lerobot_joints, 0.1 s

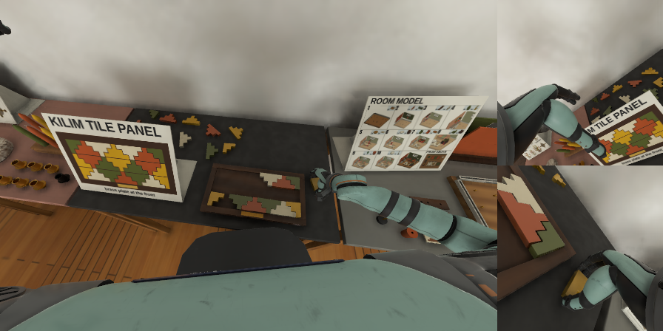R joints 2 63 -38 121 30 -61 76, 349 -299 15, 0 0 -100, 100 4 0, 48, tips 13 8 105, 18 69 105, 3 69 105. L joints 16 127 11 107 139 -78 49, 401 367 514, 0 0 -100, -100 0 0, 81, tips 13 10 103, 18 -89 104, 3 -90 105. Torso joints 316. Base. Head -5 56. Camera 90 -6 630, 51 -5 -86, -8 -100 1
{"right_j1.pos": 2.4, "right_j2.pos": 63.3, "right_j3.pos": -38.1, "right_j4.pos": 121.2, "right_j5.pos": 29.6, "right_j6.pos": -60.9, "right_j7.pos": 76.1, "right_grip.pos": 60, "right_thumb_x.pos": 12.6, "right_thumb_y.pos": 8.3, "right_thumb_z.pos": 104.5, "right_index_x.pos": 17.6, "right_index_y.pos": 69.0, "right_index_z.pos": 105.2, "right_middle_x.pos": 3.4, "right_middle_y.pos": 69.4, "right_middle_z.pos": 105.3, "left_j1.pos": 16.3, "left_j2.pos": 126.7, "left_j3.pos": 10.9, "left_j4.pos": 106.8, "left_j5.pos": 138.5, "left_j6.pos": -78.3, "left_j7.pos": 49.3, "left_grip.pos": 100, "left_thumb_x.pos": 12.7, "left_thumb_y.pos": 10.4, "left_thumb_z.pos": 103.3, "left_index_x.pos": 17.8, "left_index_y.pos": -89.1, "left_index_z.pos": 104.2, "left_middle_x.pos": 3.4, "left_middle_y.pos": -89.6, "left_middle_z.pos": 105.2, "t1.pos": 316.0, "forward.pos": 0.0, "left.pos": 0.0, "turn_left.pos": 0.0, "pan.pos": -4.8, "tilt.pos": 55.9}

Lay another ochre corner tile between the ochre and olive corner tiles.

{"right_j1.pos": 2.4, "right_j2.pos": 64.4, "right_j3.pos": -37.4, "right_j4.pos": 122.9, "right_j5.pos": 30.9, "right_j6.pos": -62.2, "right_j7.pos": 76.7, "right_grip.pos": 40, "right_thumb_x.pos": 15.3, "right_thumb_y.pos": 43.5, "right_thumb_z.pos": 95.7, "right_index_x.pos": 17.5, "right_index_y.pos": 51.0, "right_index_z.pos": 102.7, "right_middle_x.pos": 3.4, "right_middle_y.pos": 60.2, "right_middle_z.pos": 103.8, "left_j1.pos": 16.4, "left_j2.pos": 126.6, "left_j3.pos": 10.8, "left_j4.pos": 106.8, "left_j5.pos": 138.5, "left_j6.pos": -78.3, "left_j7.pos": 49.3, "left_grip.pos": 100, "left_thumb_x.pos": 12.7, "left_thumb_y.pos": 10.4, "left_thumb_z.pos": 103.3, "left_index_x.pos": 17.8, "left_index_y.pos": -89.1, "left_index_z.pos": 104.2, "left_middle_x.pos": 3.4, "left_middle_y.pos": -89.6, "left_middle_z.pos": 105.2, "t1.pos": 316.0, "forward.pos": 0.0, "left.pos": 0.0, "turn_left.pos": 0.0, "pan.pos": -4.8, "tilt.pos": 55.9}
